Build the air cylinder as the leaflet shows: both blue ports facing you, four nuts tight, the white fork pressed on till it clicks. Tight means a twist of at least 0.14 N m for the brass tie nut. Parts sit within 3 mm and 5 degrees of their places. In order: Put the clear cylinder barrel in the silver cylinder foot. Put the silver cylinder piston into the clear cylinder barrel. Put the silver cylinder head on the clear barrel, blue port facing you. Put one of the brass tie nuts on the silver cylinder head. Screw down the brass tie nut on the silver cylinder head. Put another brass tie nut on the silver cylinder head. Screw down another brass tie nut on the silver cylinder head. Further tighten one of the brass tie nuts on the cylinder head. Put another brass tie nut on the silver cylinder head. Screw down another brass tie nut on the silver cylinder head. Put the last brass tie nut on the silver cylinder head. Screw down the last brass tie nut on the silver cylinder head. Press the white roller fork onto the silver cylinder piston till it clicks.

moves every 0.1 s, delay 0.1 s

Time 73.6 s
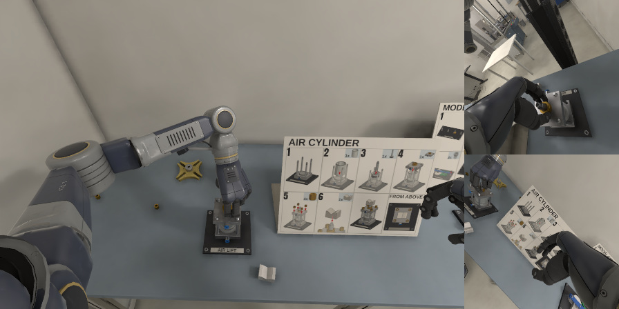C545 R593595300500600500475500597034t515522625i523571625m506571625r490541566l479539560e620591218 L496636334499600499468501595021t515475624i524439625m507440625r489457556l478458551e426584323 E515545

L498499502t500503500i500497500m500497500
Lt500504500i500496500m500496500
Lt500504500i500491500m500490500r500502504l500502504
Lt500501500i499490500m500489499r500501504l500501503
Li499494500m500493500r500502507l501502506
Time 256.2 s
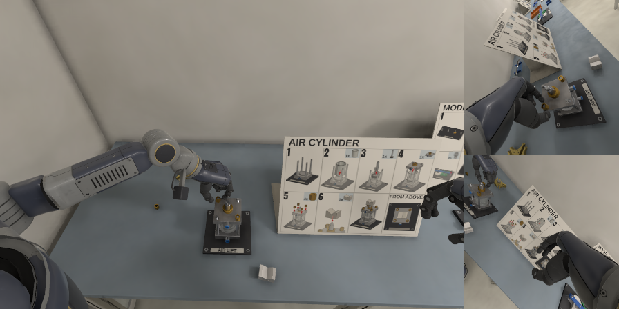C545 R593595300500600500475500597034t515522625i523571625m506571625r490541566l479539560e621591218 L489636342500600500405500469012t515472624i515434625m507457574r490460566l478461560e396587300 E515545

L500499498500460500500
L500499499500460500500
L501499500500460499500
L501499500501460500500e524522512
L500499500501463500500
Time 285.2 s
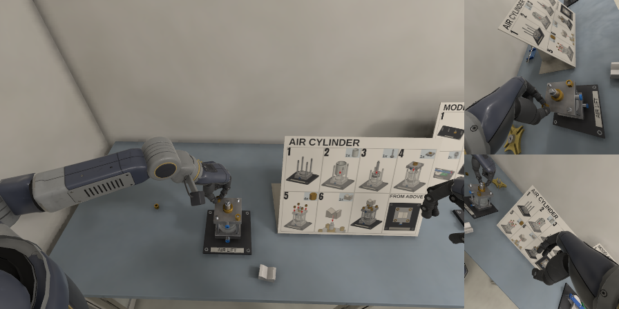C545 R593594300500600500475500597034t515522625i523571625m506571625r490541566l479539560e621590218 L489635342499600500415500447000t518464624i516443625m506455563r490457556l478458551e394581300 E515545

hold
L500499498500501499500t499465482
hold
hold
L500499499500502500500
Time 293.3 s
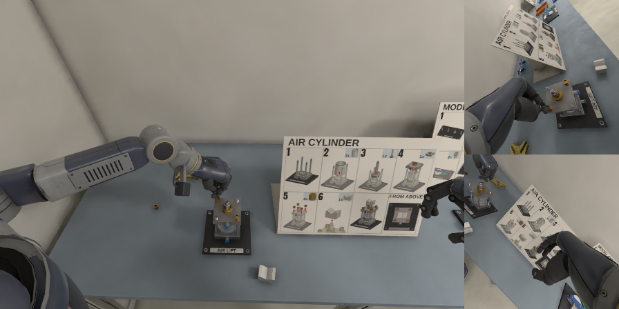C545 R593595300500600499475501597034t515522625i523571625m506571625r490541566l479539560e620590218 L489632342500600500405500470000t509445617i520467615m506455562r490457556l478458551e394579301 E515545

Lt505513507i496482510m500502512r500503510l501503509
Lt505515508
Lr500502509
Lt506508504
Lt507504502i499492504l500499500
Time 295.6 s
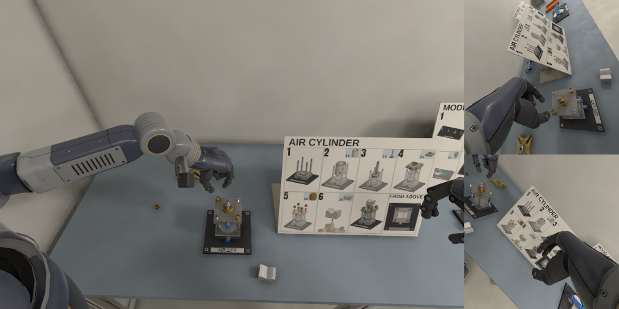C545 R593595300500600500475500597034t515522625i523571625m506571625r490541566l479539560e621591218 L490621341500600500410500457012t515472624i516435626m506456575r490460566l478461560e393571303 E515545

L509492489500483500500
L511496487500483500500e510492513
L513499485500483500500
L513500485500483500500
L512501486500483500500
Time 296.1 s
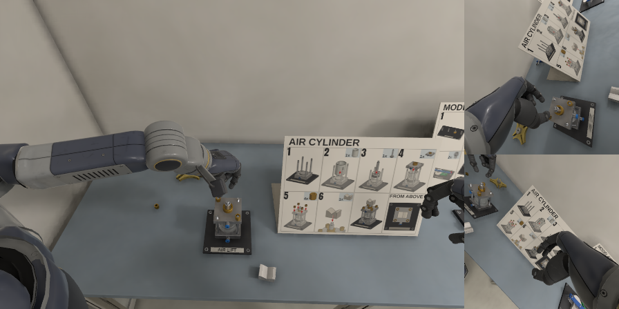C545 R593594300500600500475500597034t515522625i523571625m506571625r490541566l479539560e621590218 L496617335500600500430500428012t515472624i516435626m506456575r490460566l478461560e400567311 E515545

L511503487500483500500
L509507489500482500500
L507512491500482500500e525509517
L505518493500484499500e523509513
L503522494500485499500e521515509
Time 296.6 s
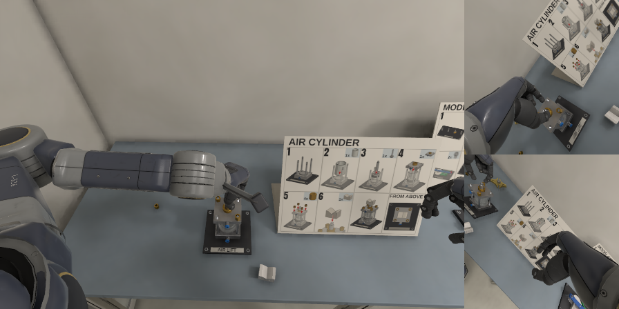C545 R593595300500600500475500597034t515522625i523571625m506571625r490541566l479539560e621591218 L501621330500600500455500411012t515472624i516435626m506456575r490460566l478461560e411571318 E515545

L501523496500490500500e514516505
L500521498e506511501
L499513499
hold
hold
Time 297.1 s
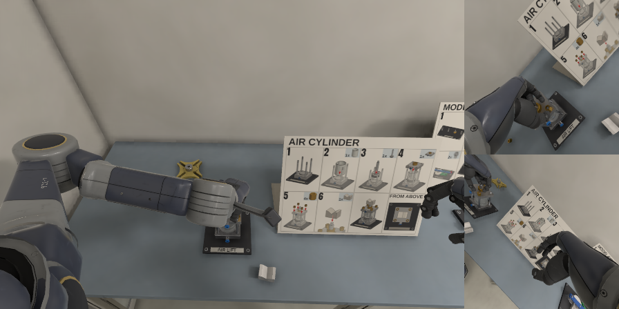C545 R593595300500600500475500597034t515522625i523571625m506571625r490541566l479539560e621590218 L502631328500600500468500405012t515472624i516435626m506456575r490460566l478461560e417577321 E515545

hold
L500504499500503500500
L499509499500506500500
L498510500500505500500
L499507500500504500500
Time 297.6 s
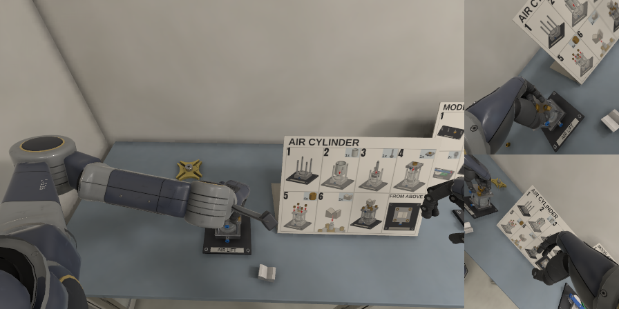C545 R593595300500600500475500597034t515522625i523571625m506571625r490541566l479539560e621590218 L502634328500600500463500407012t515472624i516435626m506456575r490460566l478461560e415577320 E515545

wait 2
L499500499
hold
Lt500496500i500504500
Lt500495500i500505500
Lt500495500i500506500
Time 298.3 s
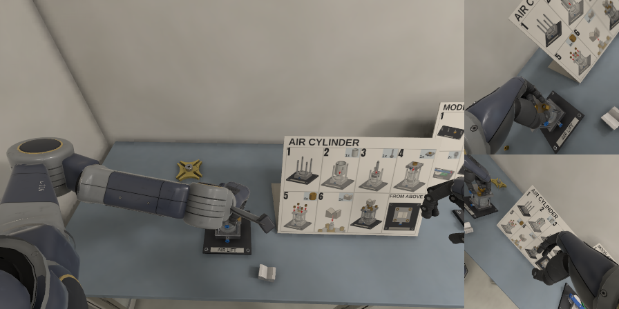C545 R593595300500600500475500597034t515522625i523571625m506571625r490541566l479539560e621591218 L502635328500600500461500408011t515471624i516435626m506456575r490460566l478461560e414578319 E515545

Lt500496500i500506500
Lt500496500i501506500
Lt500501500i501506500
Lt501493498i502508497m500500499r500500499l501500499
Lt502479492i503521491m500500497r500500497l501500498
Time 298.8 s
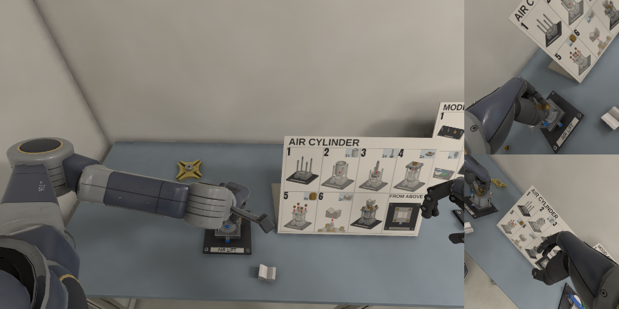C545 R593595300500600500475500597034t515522625i523571625m506571625r490541566l479539560e621591218 L502635328500600500461500408003t515467625i516442627m506456575r490460566l478461560e414578319 E515545

Lt504466484i506531482l501500497
Lt504465483i507533481m500500497r500500497
Lt505465483i507533481m500500497r500500497l500500497
Lm500500497r500500497
Lm500500497r500500497l500500498
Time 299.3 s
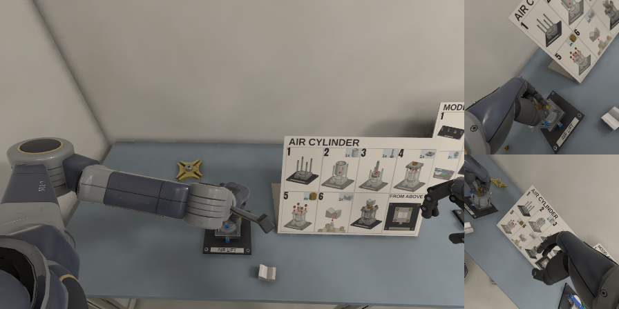C545 R593595300500600500475500597034t515522625i523571625m506571625r490541566l479539560e621590218 L502635328500600500461500408000t515465624i516444625m506456571r490460563l479461557e414578319 E515545

Lm500500497r500500497l501499498
hold
L499499499500501500500m500500497r500499497l500499498
L499499499500507500500
L499499499500513500500m500500497l500500498
L499499499500514500500
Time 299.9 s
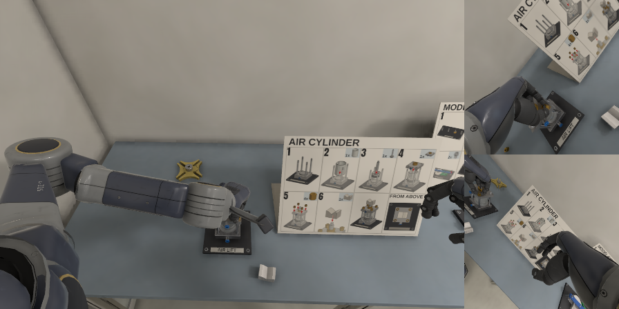C545 R593595300500600500475500597034t515522625i523571625m506571625r490541566l479539560e621590218 L502635328500600500457500410000t515465624i516444625m507456566r490459558l479459553e413577318 E515545

L500499498500513500500m500499498r499499499l500499499e490489496
L500499498500509500500
hold
L500499498500501499500t501465483r500498499
L500499498500501499500
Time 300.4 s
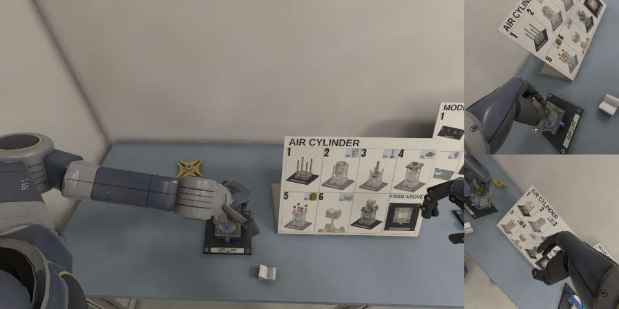C545 R593595300500600500475500597034t515522625i523571625m506571625r490541566l479539560e621591218 L502636328499600500441500419001t518465624i516444625m507455563r490458556l478459551e409573316 E515545

hold
L500499498500501500500
L500499498500502500500
hold
hold
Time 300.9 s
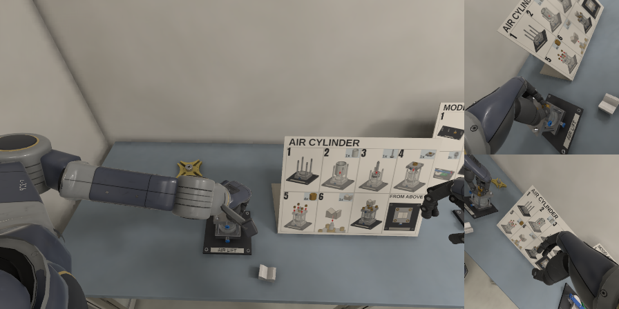C545 R593595300500600500475500597034t515522625i523571625m506571625r490541566l479539560e621591218 L502635328500600500439500421000t518465624i516444625m507455563r490457556l478458551e408573316 E515545

L500499498500501500500
Lt499466483i507534480
hold
hold
L500499498500502500500
L500499498500503500500
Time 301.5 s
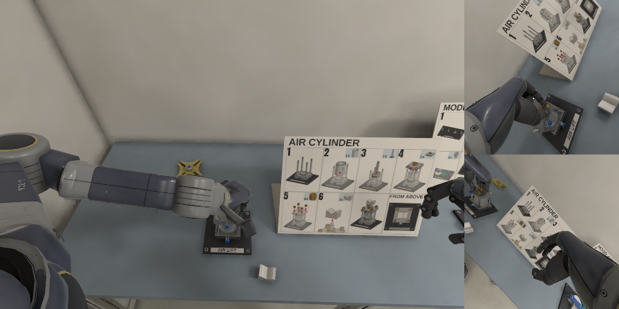C545 R593595300500600500475500597034t515522625i523571625m506571625r490541566l479539560e621591218 L502635328500600500438500421000t518465624i516444625m507455563r490457556l478458551e408573316 E515545

L500499498499504500500
L500499498499504500500
L500499498500504500500
L500499498500504500500
L500499498500504499500
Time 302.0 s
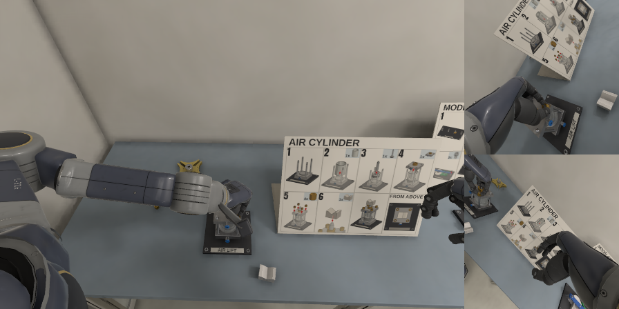C545 R593595300500600500475500597034t515522625i523571625m506571625r490541566l479539560e621591218 L502635328500600500433500425001t518465624i516443625m507455563r490457556l478458551e407571315 E515545

L500499498500503499500
L500499498500502500500t497466483i507535480
hold
hold
L500499498500501500500
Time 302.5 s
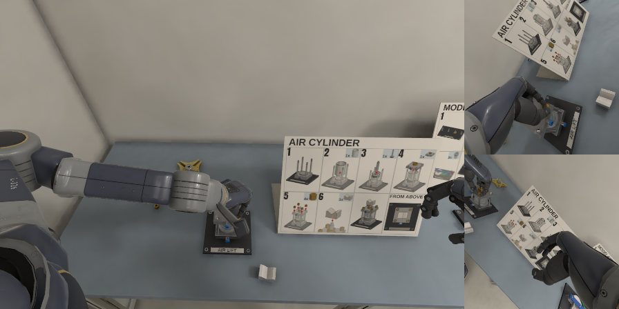C545 R593595300500600500475500597034t515522625i523571625m506571625r490541566l479539560e621591218 L502635328500600500430500428001t519465624i516443626m507455563r490457556l478458551e406570315 E515545

hold
hold
L500499498500501500500
Lt495466483i507535479
hold
L500499498500501500500
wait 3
L500499498500501500500
hold
hold
L500499498500502500500e500495501
Lt494467483i507536478e500495501
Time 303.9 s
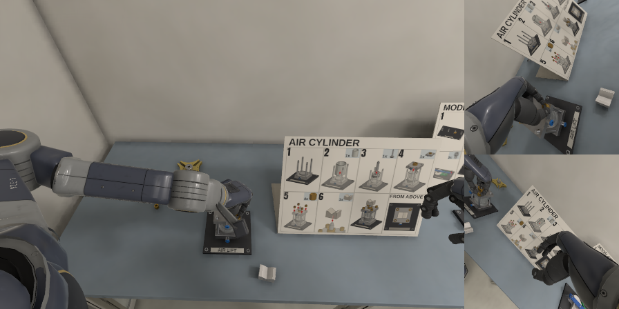C545 R593595300500600500475500597034t515522625i523571625m506571625r490541566l479539560e621591218 L502635328500600500429500429001t518465624i516443626m507455563r490457556l478458551e406570315 E515545

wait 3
Lt496482493i504520491
Lt500501500i500501500
Lt500502500i500499500
Lt500503500i500498500
Lt500503500i500497499
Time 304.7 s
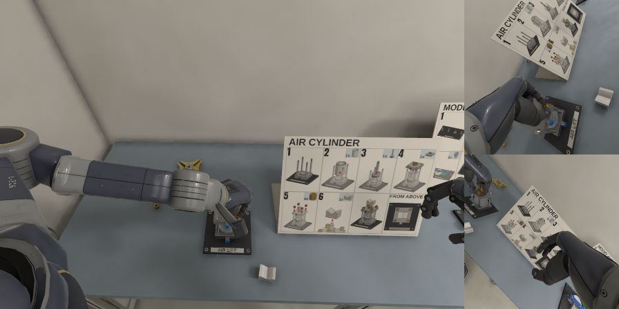C545 R593595300500600500475500597034t515522625i523571625m506571625r490541566l479539560e621591218 L502635328500600500428500430005t519467624i516440626m507455563r490457556l478458551e406569315 E515545

Lt499506500i500494499m500500502r500501502l500501502
Lt498504500i499493499m500499504r500500504l500501504
L499500500t497503500i499496500m500500505r500501504l500501503
Lm500503506r500503504l501501505
Lm500503505r500503504
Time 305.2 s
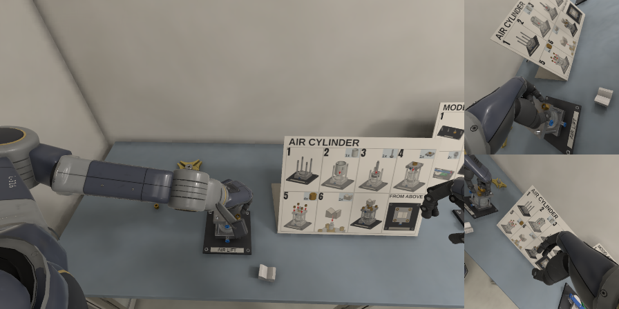C545 R593595300500600500475500597034t515522625i523571625m506571625r490541566l479539560e621591218 L502635328500600500428500430013t516472624i515433625m507455567r490458560l478460555e406568315 E515545

Lt499500500i500501500m500501504r500501504l501501504
Lm499499504r500500504
Lm500500502r500500502
Lm500499502r500500502l500500501
hold
L499492499
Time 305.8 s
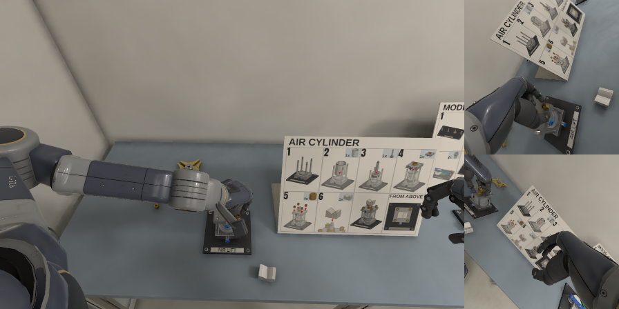C545 R593595300500600500475500597034t515522625i523571625m506571625r490541566l479539560e621591218 L502635328500600500428500430012t515472624i515434625m507457573r490460565l479461559e406569315 E515545

L499479499
L492470503
L479468509500499500500e481467484
L468469514500498500500
L463471517500497500500
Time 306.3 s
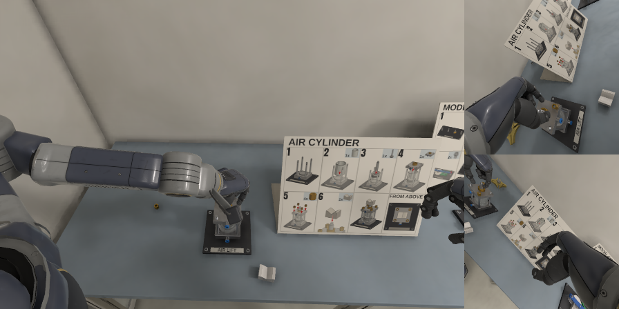C545 R593595300500600500475500597034t515522625i523571625m506571625r490541566l479539560e620591218 L496623331500600501429500430012t515472624i515434625m507456574r490460566l479461560e398556309 E515545

L462471518499497499500
L464468518499497500500
L468466516500497500500
L471466514500497500500e485501475
L475470511500497500500e489508482
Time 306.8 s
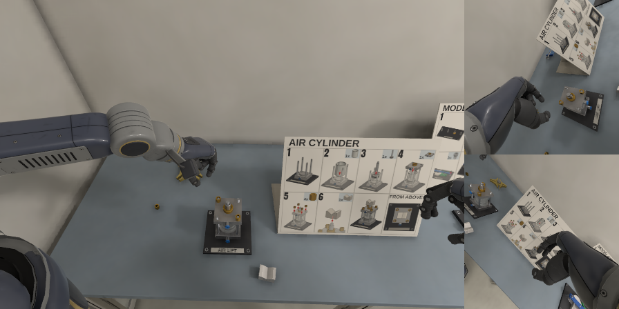C545 R593595301500600500475500597034t515522625i523571625m506571625r490541566l479539560e621591218 L479608340500600500433500426012t515472624i515434625m507456574r490460566l479461560e388547294 E515545

L480477508e494503488
L487485505500499500500e498497493
L495494502
hold
L500500499
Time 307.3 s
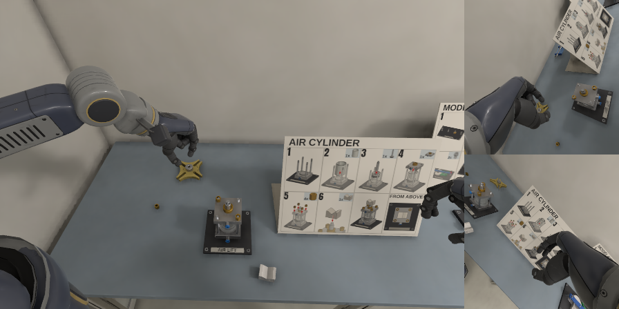C545 R593595301500600500475500597034t515522625i523571625m506571625r490541566l479539560e621591218 L471596345501600500435501424012t515472624i515434625m507456574r490460566l479461560e384548287 E515545

hold
Le501506503
Le500515505
Le501521507
Le501519506
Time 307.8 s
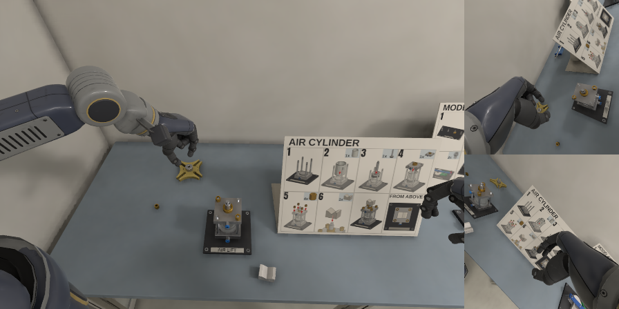C545 R593595301500600500475500597034t515522625i523571625m506571625r490541566l479539560e621591218 L470597345500600500435500424012t515472624i515434625m507456574r490460566l479461560e384551288 E515545

hold
hold
hold
B499499501
B498494506
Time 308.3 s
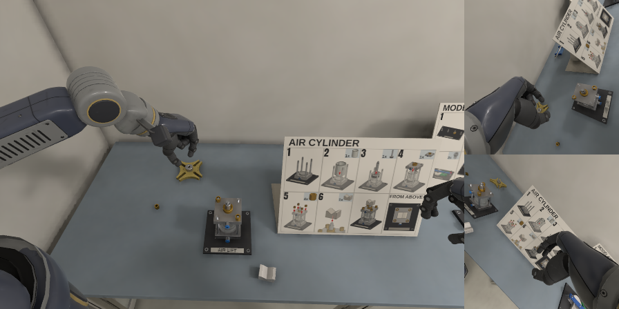C545 R593595301500600500475500597034t515522625i523571625m506571625r490541566l479539560e621591218 L471597345500600500435500424012t515472624i515434625m507456574r490460566l479461560e384556289 E515545

B496488512
B494482519
B492476525
B490470531
B488464536
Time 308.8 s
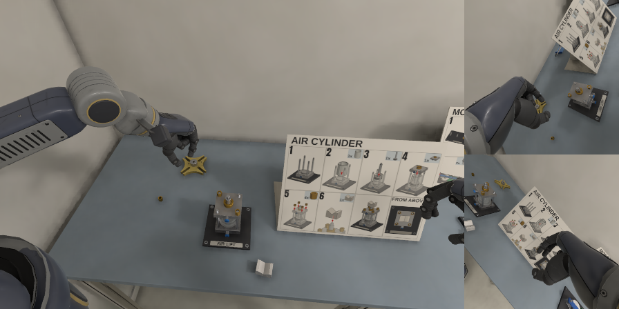C545 R594595300500600500475501597034t515522625i523571625m506571625r490541566l479539560e620591217 L471597344500600500435500424012t515472624i515434625m507456574r490460566l479461560e384556291 E515545

B487459542
B486454547
B485450551
B484445556
B483442560
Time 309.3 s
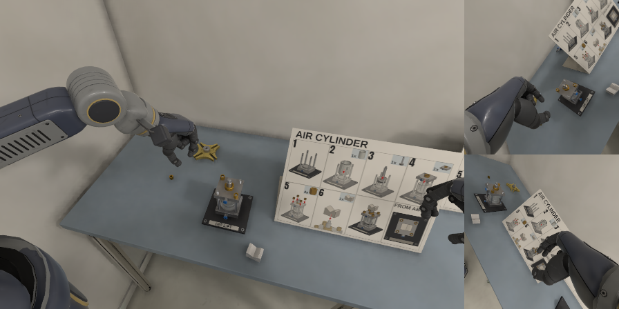C545 R594595301500600500475500597034t515522625i523571625m506571625r490541566l479539560e619591217 L471597345501600500435500424012t515472624i515434625m507456574r490460566l479461560e383556293 E515545

B481438563
B481436565
B481434568
B480432569
B480430570
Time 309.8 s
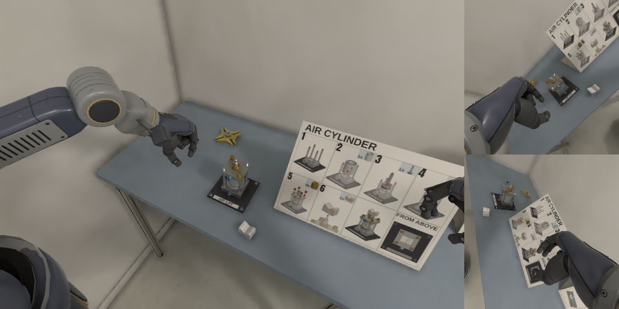C545 R594595301500600500475500597034t515522625i523571625m506571625r490541566l479539560e618591218 L471597345500600500435501424012t515472624i515434625m507456574r490460566l479461560e383556295 E515545

B480430571
B480431571
B480432570
B481433568
B481434567
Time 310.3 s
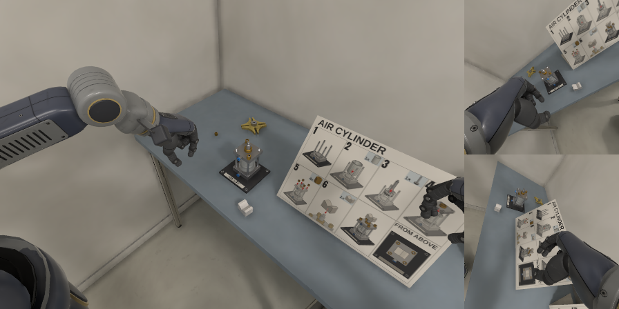C545 R594595301500600500475500597034t515522625i523571625m506571625r490541566l479539560e618591218 L471597345500600500435500424012t515472624i515434625m507456574r490460566l479461560e383556295 E515545

B481437564
B482440561
B483444558
B484448554
B485452549
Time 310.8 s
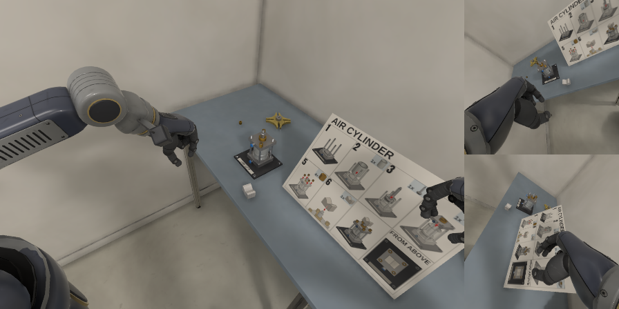C545 R593595301500600500475500597034t515522625i523571625m506571625r490541566l479539560e618591218 L471597345500600500435500424012t515472624i515434625m507456574r490460566l479461560e383556294 E515545

B487456544
B488462539
B489468534
B491473528
B493479522
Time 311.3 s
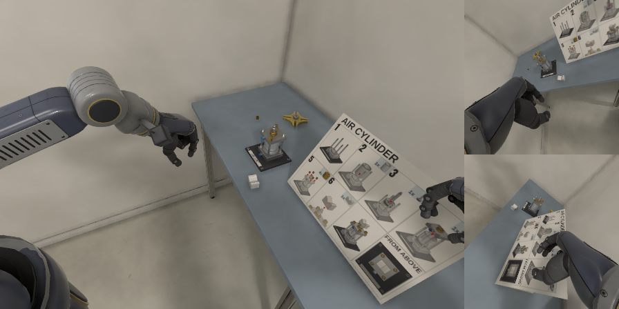C545 R593595301500600500475500597034t515522625i523571625m506571625r490541566l479539560e619591218 L470597345500600500435500424012t515472624i515434625m507456574r490460566l479461560e383556292 E515545

L498500500 B495485515
B497491509
hold
hold
hold
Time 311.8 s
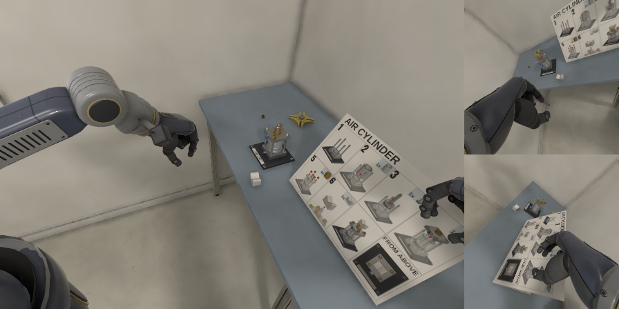C545 R593595301500600500475500597034t515522625i523571625m506571625r490541566l479539560e621591218 L470597345500600500435500424012t515472624i515434625m507456574r490460566l479461560e384556289 E515545

hold
hold
hold
hold
hold
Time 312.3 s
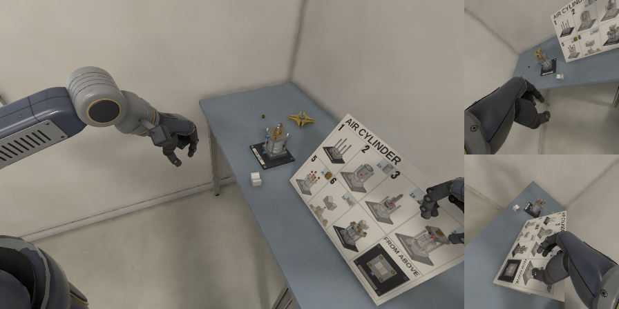C545 R593595301500600500475500597034t515522625i523571625m506571625r490541566l479539560e621591218 L471597345500600500435500424012t515472624i515434625m507456574r490460566l479461560e384556289 E515545

hold
E496499
E476497
E444495
E413492
E396491
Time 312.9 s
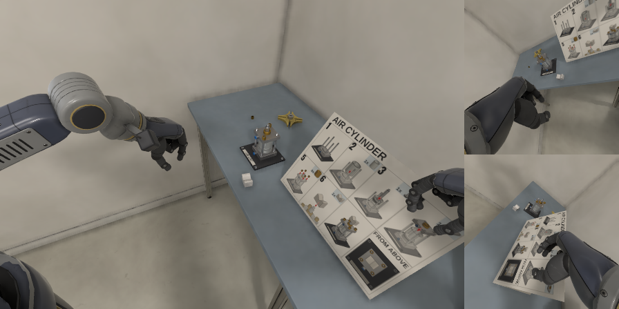C544 R587595309500600500466500594034t515522625i523571625m506571625r490541566l479539560e621591229 L460597342500600500442500418012t515472624i515434625m507456574r490460566l479461560e379556278 E510544

E400491
E424493
hold
hold
hold
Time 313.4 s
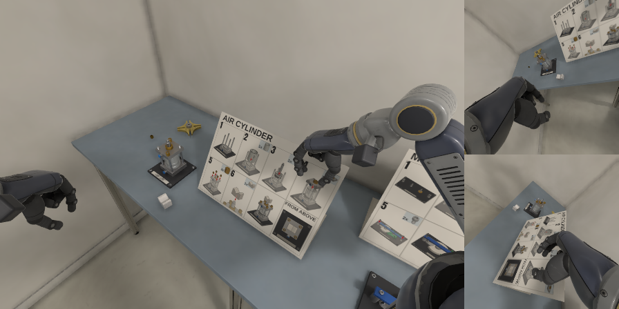C542 R542596339500600500428500569034t515522625i523571625m506571625r490541566l479539560e609592284 L415598312500600500485500401012t515472624i515434625m507456574r490460566l479461560e370557219 E483542

hold
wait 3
Ri500502500
Rt500493501i499509502m500491495
Rt499481502i496521502m499481481
Rt500472500i495528500m499474462
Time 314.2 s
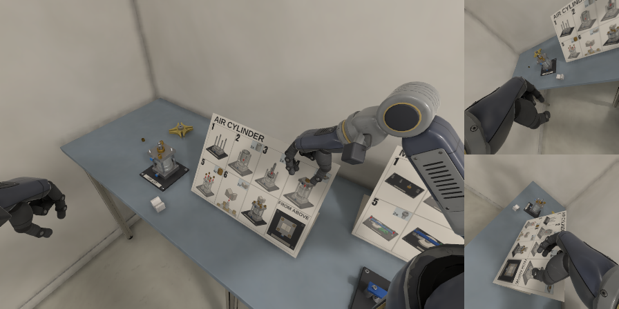C542 R540596340500600500426500567036t515521625i523574626m506570624r490541566l479539560e608592286 L413598310500600500487500401012t515472624i515434625m507456574r490460566l479461560e371557216 E482542

Rt500473497i494525496m500481457
Ri495515496
Rm501498489
Rm501500496
hold
